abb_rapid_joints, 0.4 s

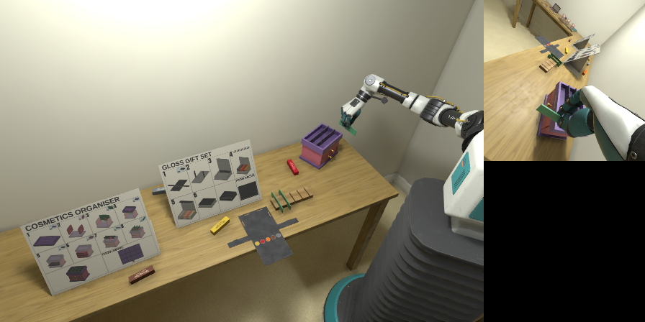R joints 18 61 68 94 -83 -71, 414 -543 990, 3 4 -100, 62 78 5, 0, tips 15 39 124, 23 52 125, 6 52 125, -10 43 55, -22 42 51. Torso joints 451. Base. Camera 398 834 1981, 29 -66 -69, -92 -39 -2
MoveAbsJ [18.2,60.8,68.2,94.1,-83.1,-71.0], vmax, fine, tool0;
g_MoveTo 0.0;
Set_thumb [14.6,39.2,124.1];
Set_index [23.3,51.8,125.2];
Set_middle [5.8,52.3,125.1];
Set_ring [-10.4,43.4,55.5];
Set_little [-22.1,41.9,51.1];
Set_torso [450.6];
Set_base [0.0,0.0,0.0];

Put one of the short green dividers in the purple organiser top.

MoveAbsJ [18.0,60.8,68.8,94.1,-82.9,-70.5], vmax, fine, tool0;
Set_thumb [16.8,55.5,117.5];
Set_index [21.2,43.0,121.4];
Set_middle [5.3,44.5,121.2];
Set_ring [-10.6,43.7,55.2];
Set_little [-21.7,41.9,51.2];
Set_base [-10.4,-37.4,11.0];
